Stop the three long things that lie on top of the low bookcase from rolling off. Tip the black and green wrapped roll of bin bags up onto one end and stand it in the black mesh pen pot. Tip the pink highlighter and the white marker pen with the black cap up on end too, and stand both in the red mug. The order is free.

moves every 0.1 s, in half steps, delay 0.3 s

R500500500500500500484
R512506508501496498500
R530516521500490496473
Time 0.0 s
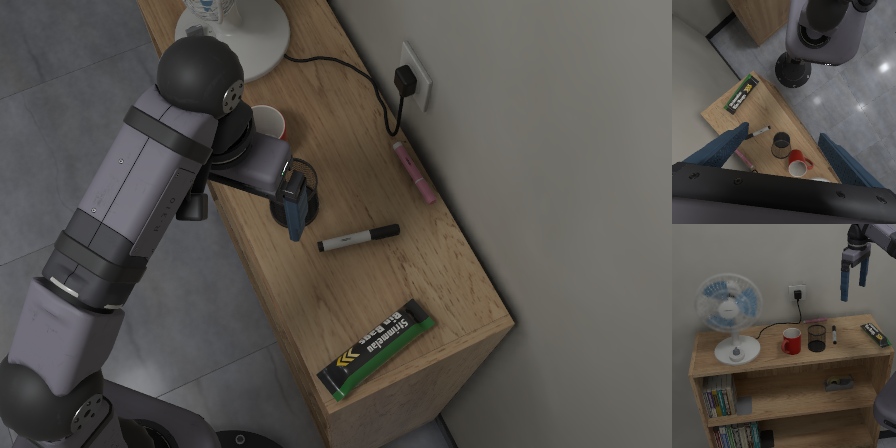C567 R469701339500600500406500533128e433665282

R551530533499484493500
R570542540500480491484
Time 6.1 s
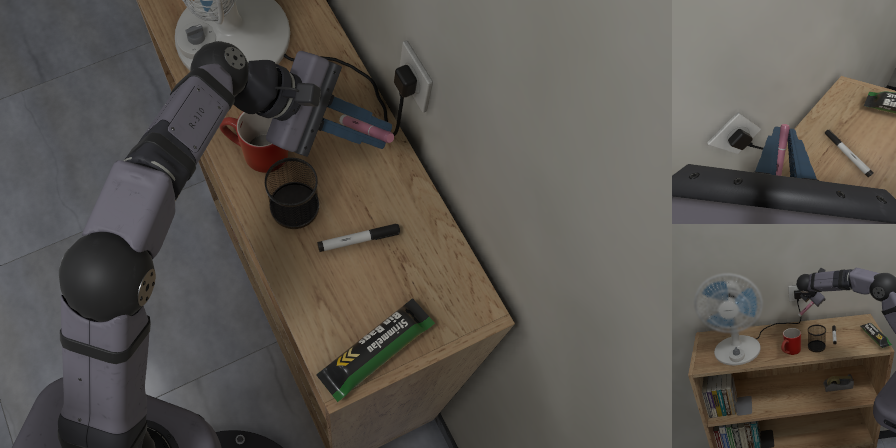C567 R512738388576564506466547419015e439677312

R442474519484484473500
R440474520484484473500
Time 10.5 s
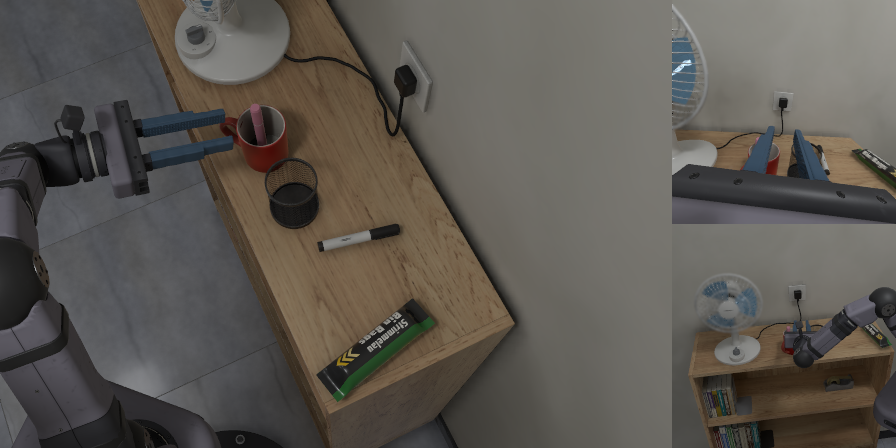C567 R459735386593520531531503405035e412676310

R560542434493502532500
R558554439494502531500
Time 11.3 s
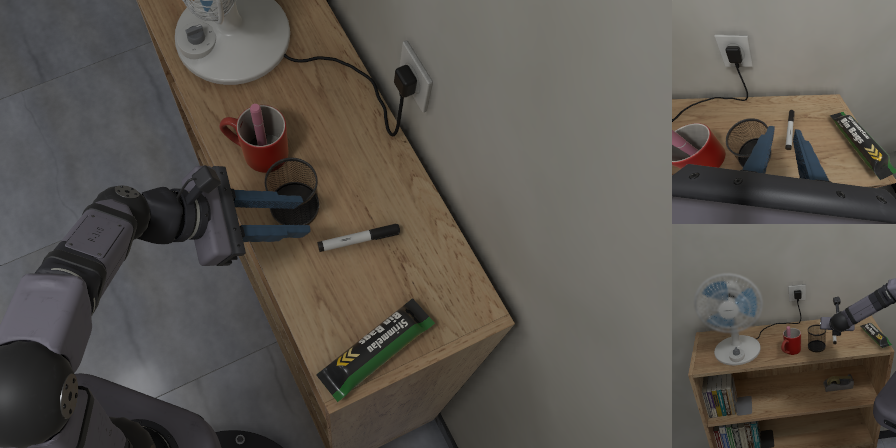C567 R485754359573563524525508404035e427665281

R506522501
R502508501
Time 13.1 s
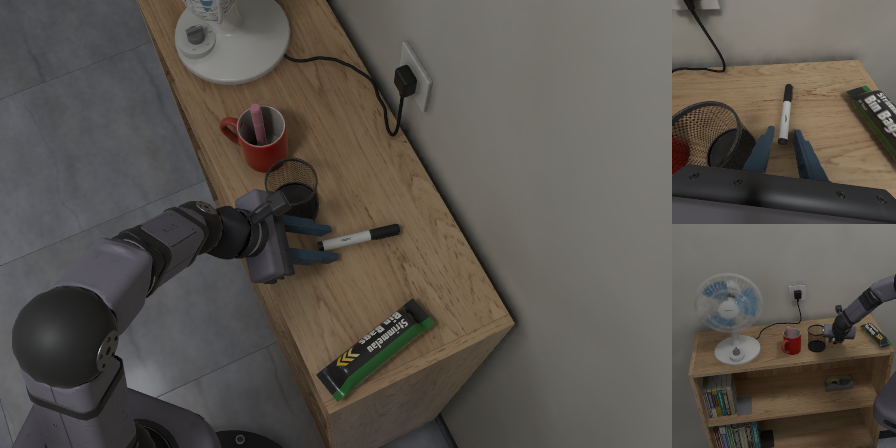C567 R493778359561577521523508403035e434668294

hold
R500496500
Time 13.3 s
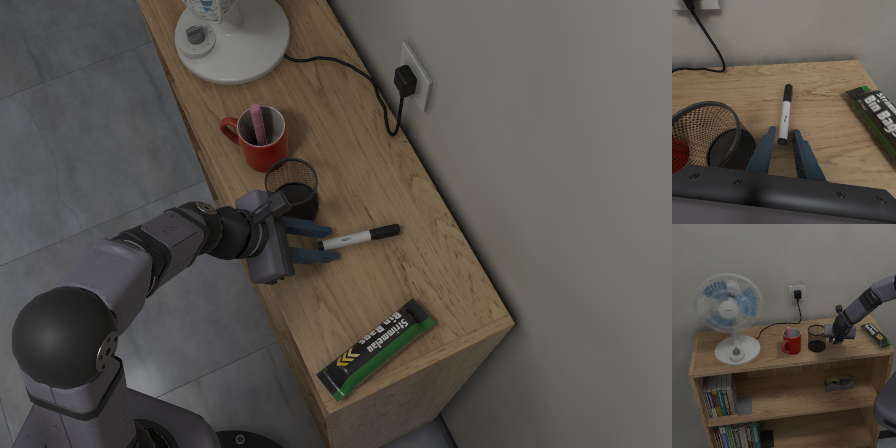C567 R493778359561577521523508403017e434668294

R500480500
R500462500502500501500
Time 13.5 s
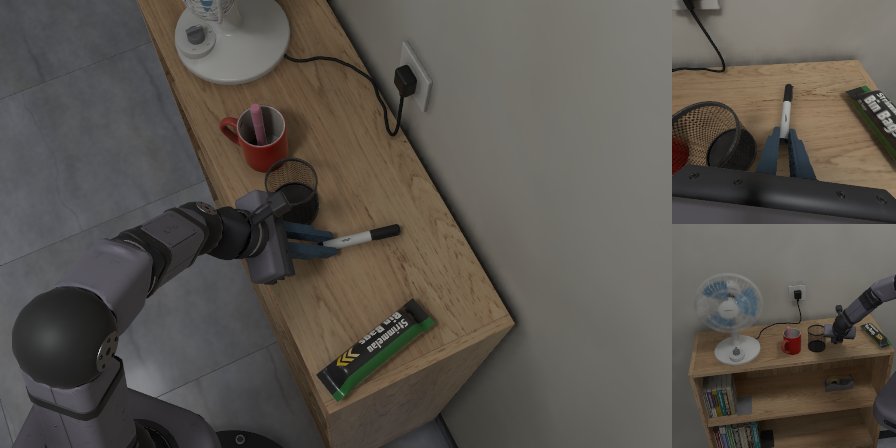C567 R493778359561577521523508403015e434668294

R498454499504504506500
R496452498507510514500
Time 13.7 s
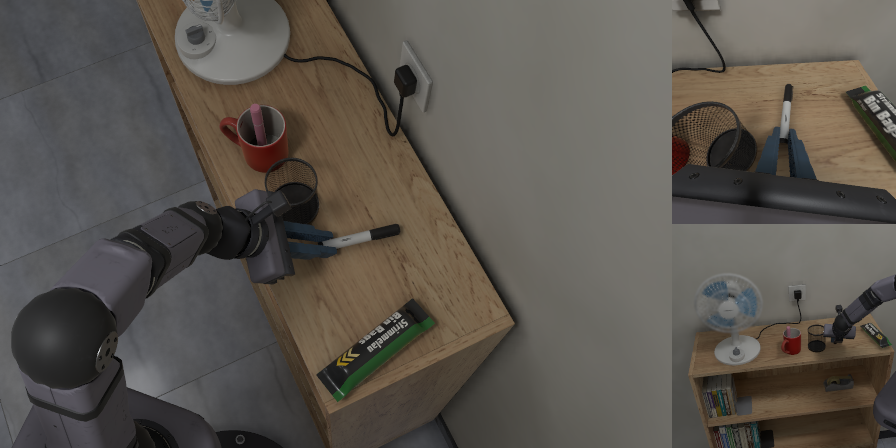C567 R493777359561577521523508403015e434668294

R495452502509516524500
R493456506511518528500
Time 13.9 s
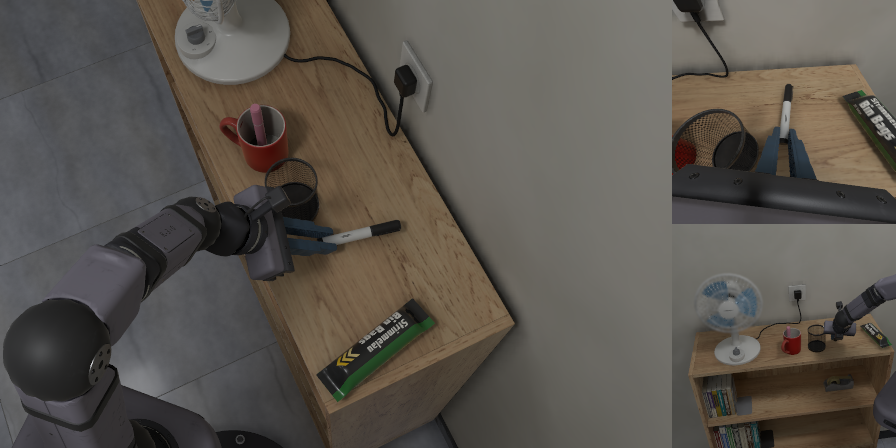C567 R493772359560577522523509403016e433667291

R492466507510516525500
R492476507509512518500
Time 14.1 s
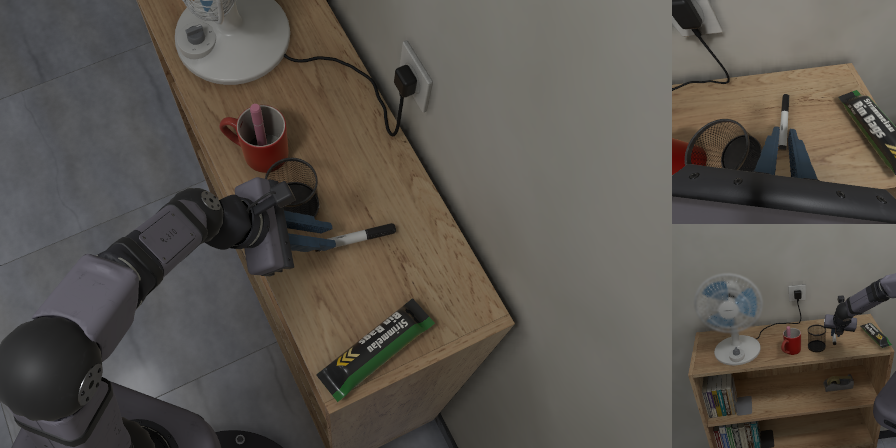C567 R493767359556580521518513402017e432666286

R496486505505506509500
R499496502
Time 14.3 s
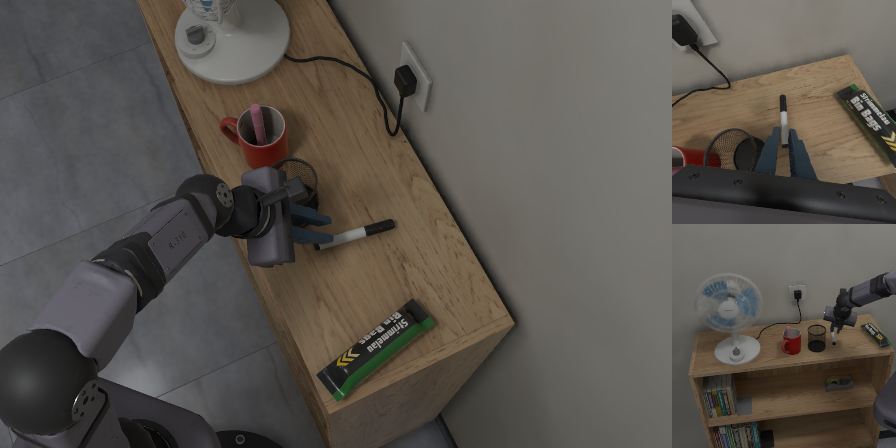C567 R492762359549585521509519402017e431665283

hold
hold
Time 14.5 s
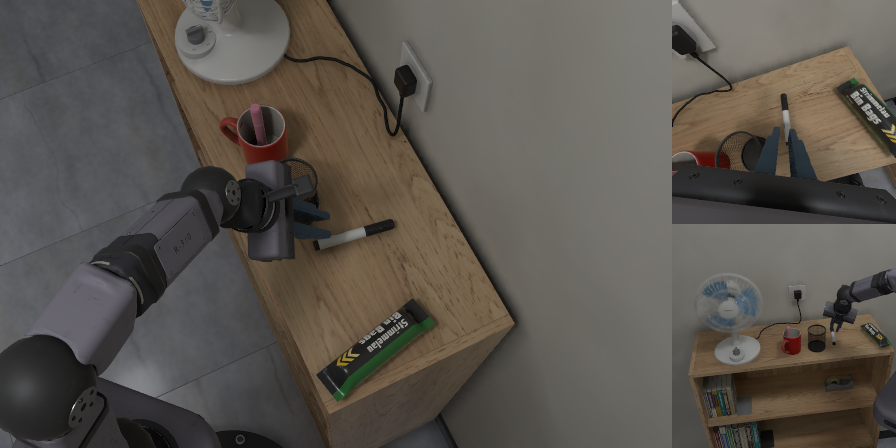C567 R491760360545587522504522403016e431665282

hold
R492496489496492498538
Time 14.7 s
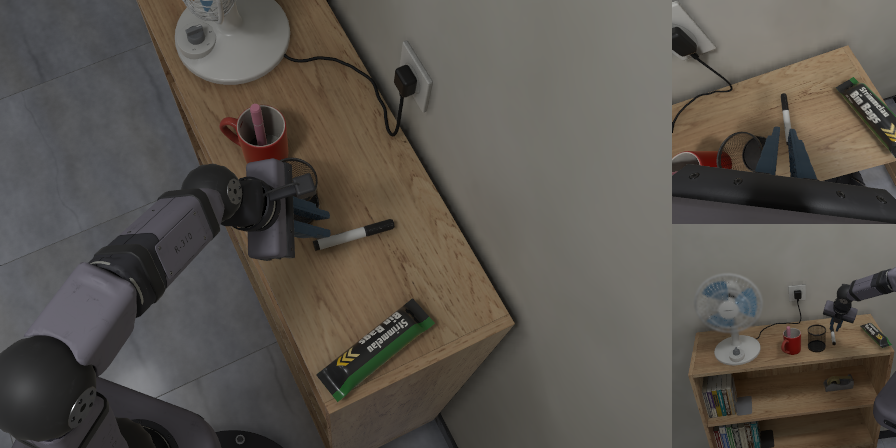C567 R491760360544587522504522403016e431665282

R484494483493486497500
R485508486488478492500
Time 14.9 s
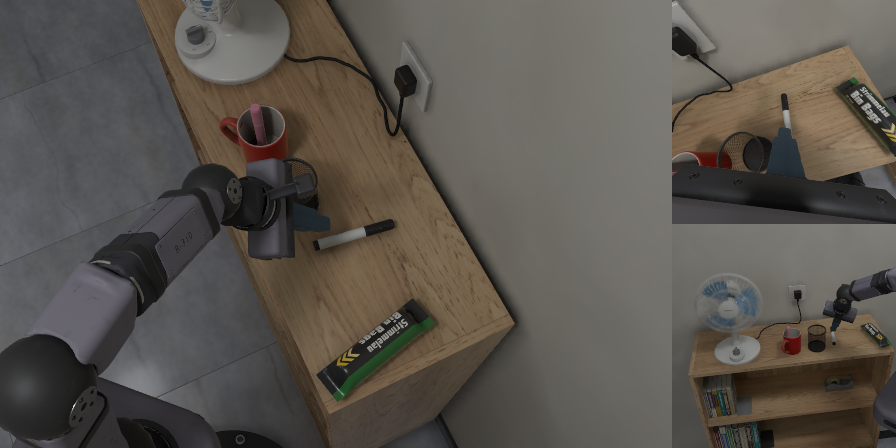C567 R491760360544587522504522403000e431665282

R493526492486474491500
R500534500487476494500
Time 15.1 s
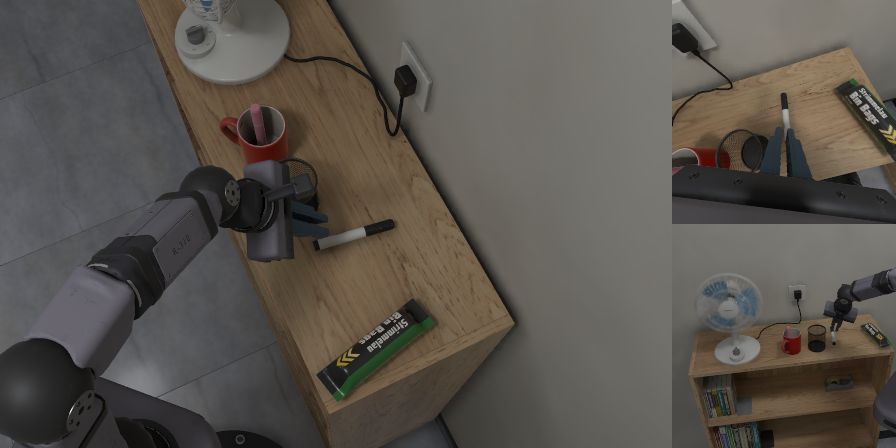C567 R490760359544587522508520402024e431665281

R505528503489482495500
R504514502
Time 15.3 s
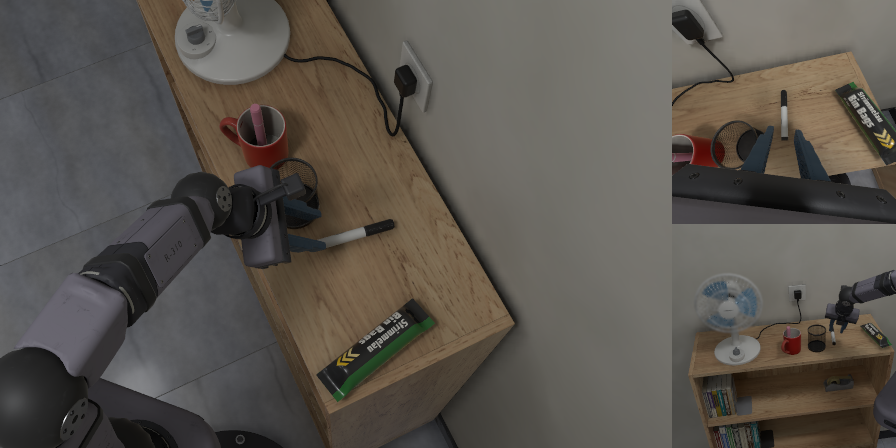C567 R488761357545586522518515403038e430665279

R500504500498496499500
hold
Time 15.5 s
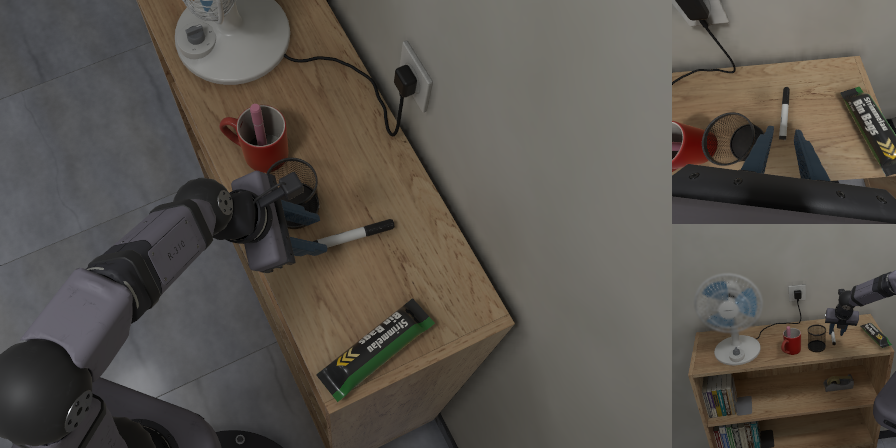C567 R489765358545587522526511404038e430665281

hold
R505520504
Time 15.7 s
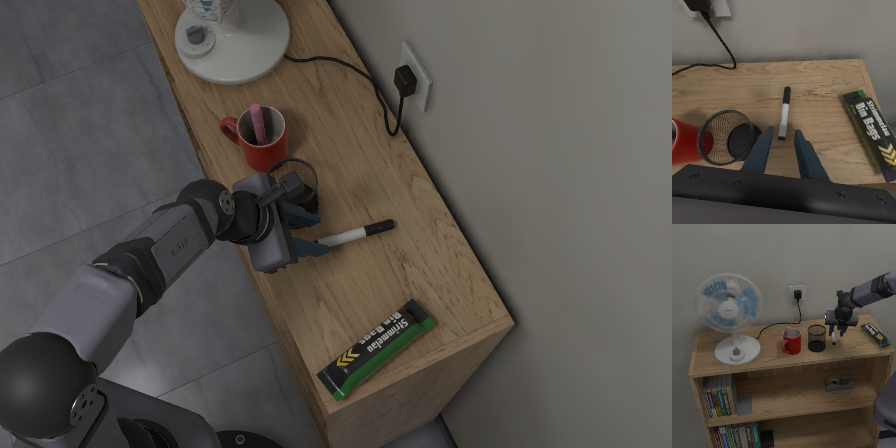C567 R489766358546586521528509404038e431665282

R509540509501500498500
R511546510
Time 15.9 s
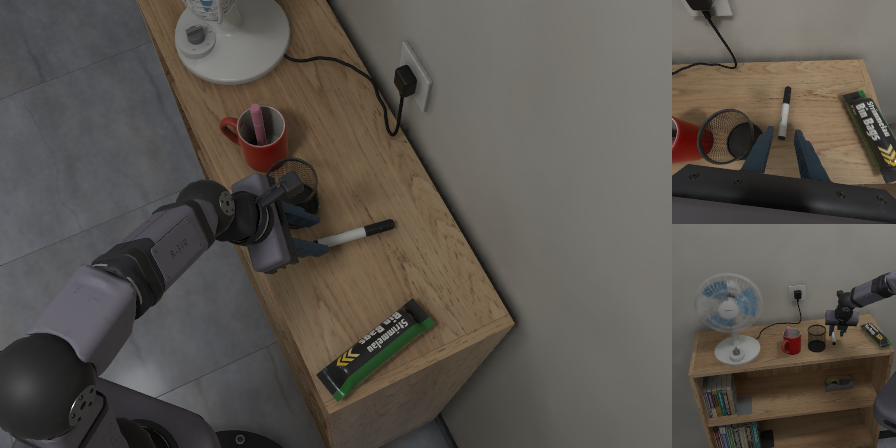C567 R489766358545586521529508405038e431665282

R510542507
R507532503
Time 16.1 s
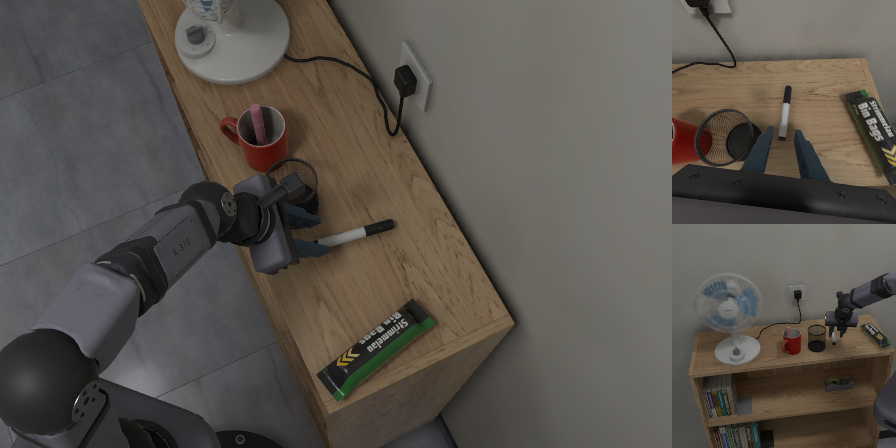C567 R490769358546586521529508405038e432665283

R504522502
R501512503
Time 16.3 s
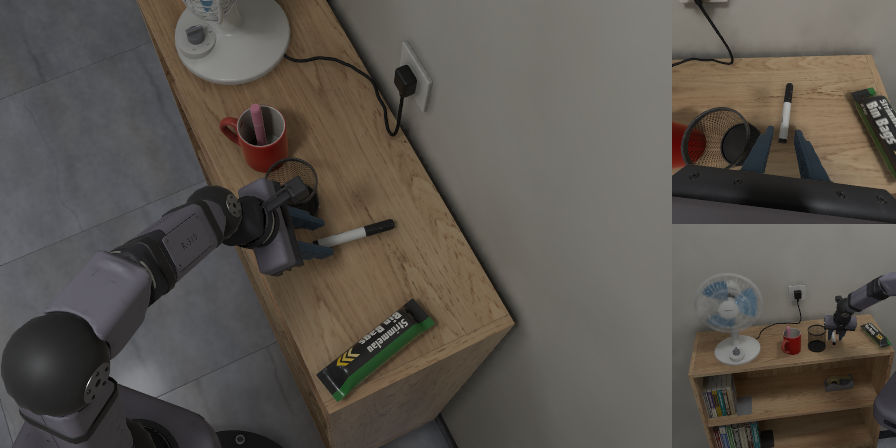C567 R491773359546586522529508405038e433666287

R501506503
hold
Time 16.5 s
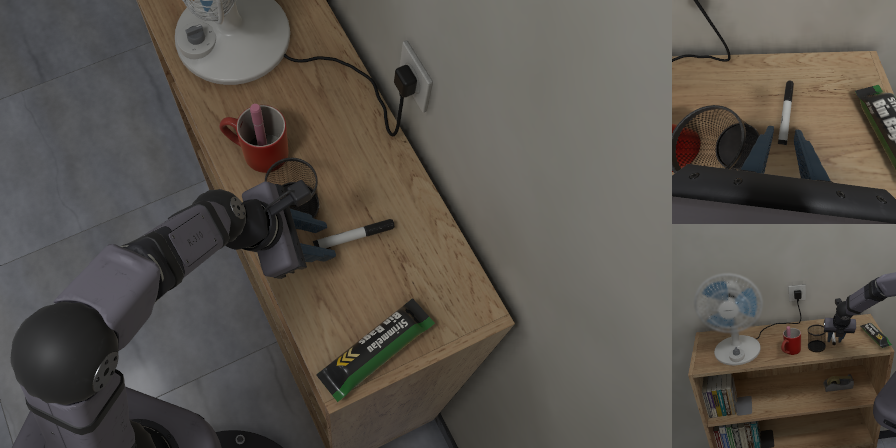C567 R492777360546586522529508405038e435667290

hold
R500500500500500500462
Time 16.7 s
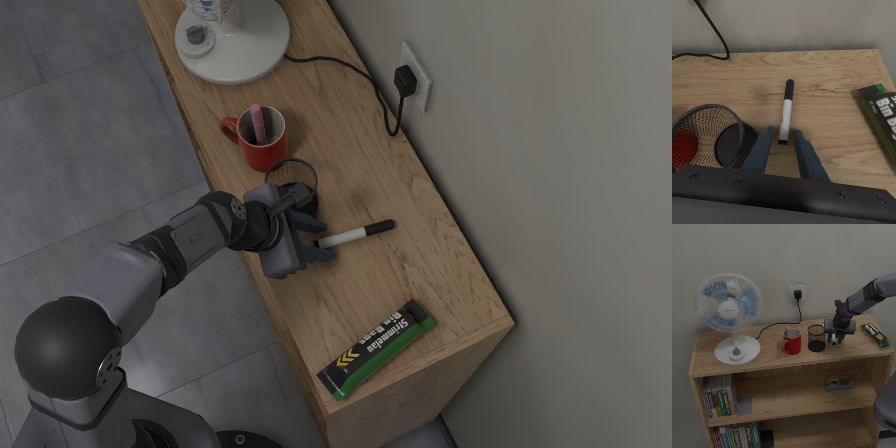C567 R492778360546586522529509405038e435667291

hold
hold
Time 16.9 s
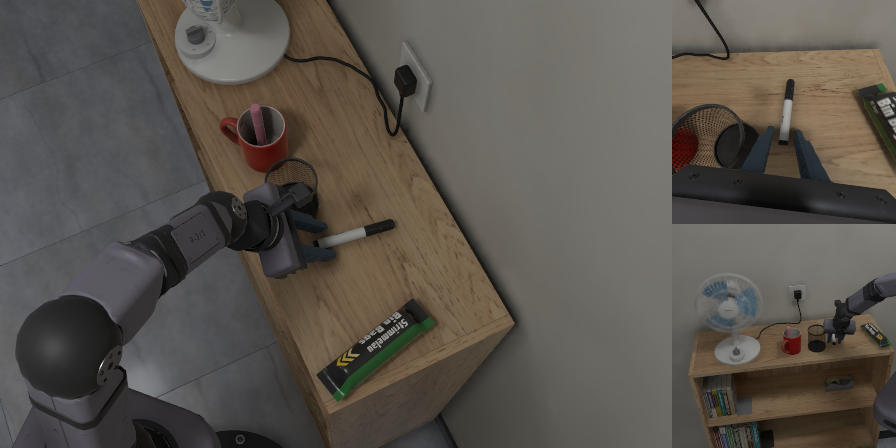C567 R492778360546586522529509405038e435667292

hold
R500496500
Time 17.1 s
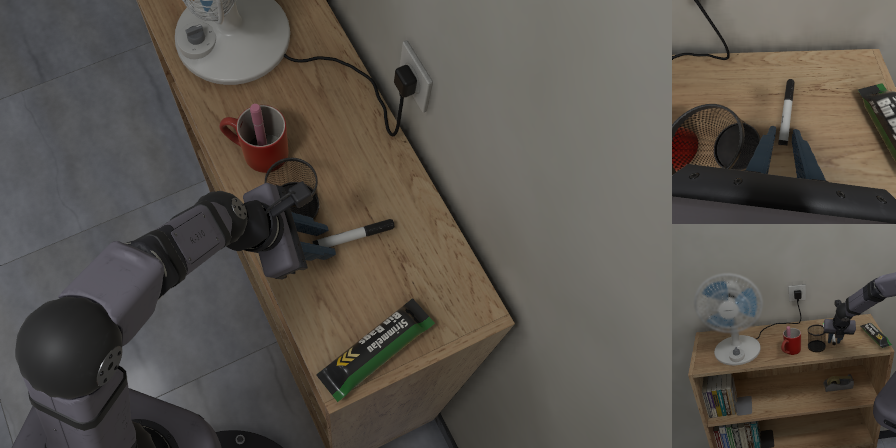C567 R492778360546586522529509405017e435667292

R500480500
R500462500
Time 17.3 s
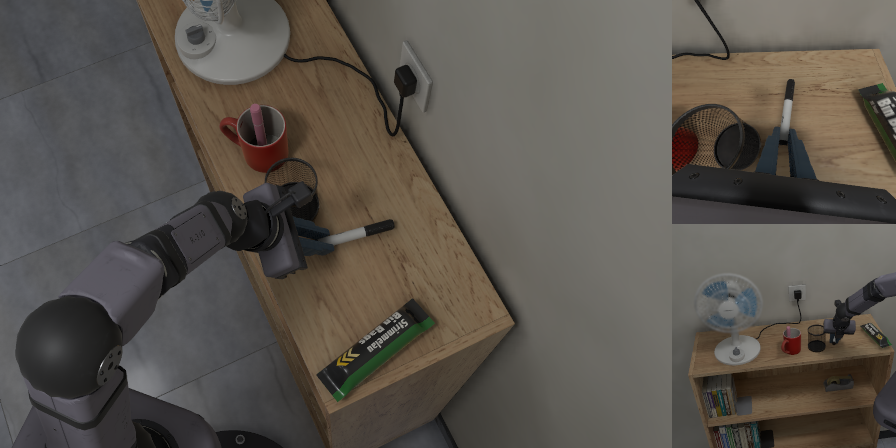C567 R492778360546586522529509405016e435667292

R497452501503504508500
R495454502506510516500
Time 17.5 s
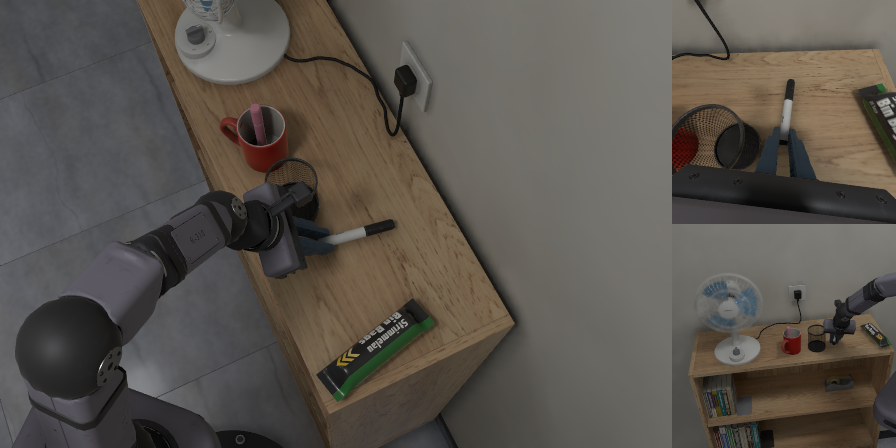C567 R492777360546586522529508405016e435667291

R494456504509516524500
R491458505511518528500
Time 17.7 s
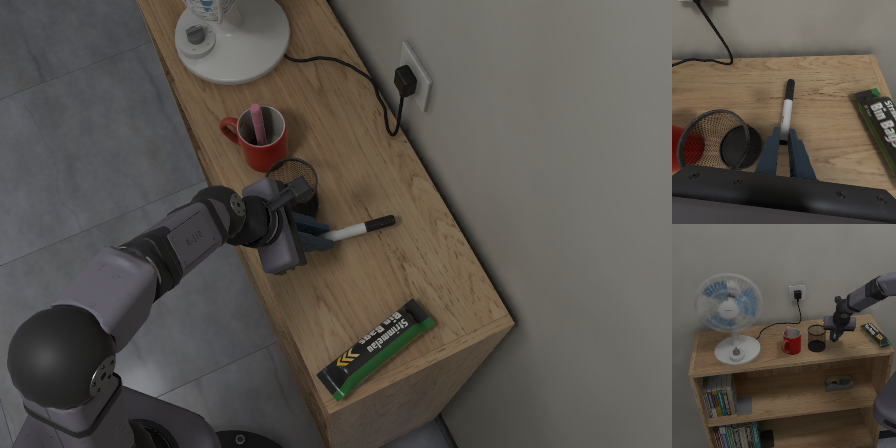C567 R492773360546586522529509405016e434666289

R490464506510516525500
R493474506507512519500
